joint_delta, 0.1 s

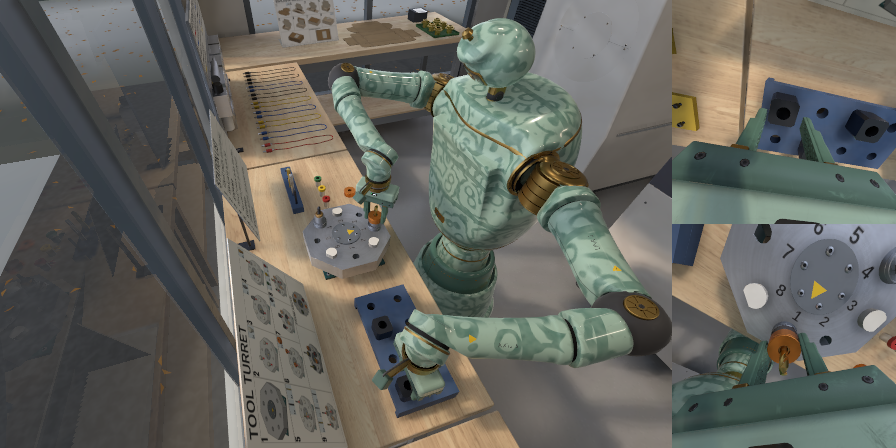R joints 115 13 -108 114 122 -84 75, 381 -5 921, 0 1 -100, 73 -68 -1, 40. L joints 109 73 -107 96 121 -96 52, 478 447 902, 0 0 -100, -1 -100 0, 48. Torso joints 269. Base. Camera 674 628 1621, -18 -66 -73, -96 29 -3

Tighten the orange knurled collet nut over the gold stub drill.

R498501503502498497483490 L500501500501500500500500 B500500500
